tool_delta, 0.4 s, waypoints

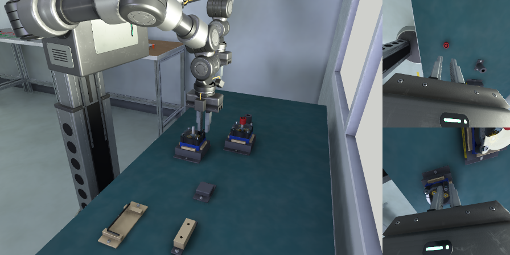R 45 428 808, 0 100 0, 91 0 -42, 15. L 112 368 1142, 0 100 0, 85 0 -53, 20. Base. Camera 515, 0 47 88, 100 -1 0

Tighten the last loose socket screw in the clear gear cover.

R500499501500500385500 L499500500501500499500 B500500500
